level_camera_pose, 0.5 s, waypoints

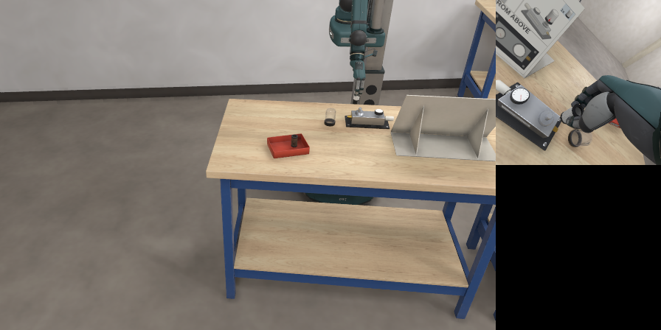R 494 938 1903, 0 100 0, -10 0 -100, 20, tips 15 28 125, 22 63 126, 5 64 125. Base. Camera 1960, 0 58 82, 100 1 0
R623734726500600500490500400020t500500500i500500500m500500500 B500500500

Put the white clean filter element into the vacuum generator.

R623734726500600500490500400006t502515496i499489496m500496499 B474500503
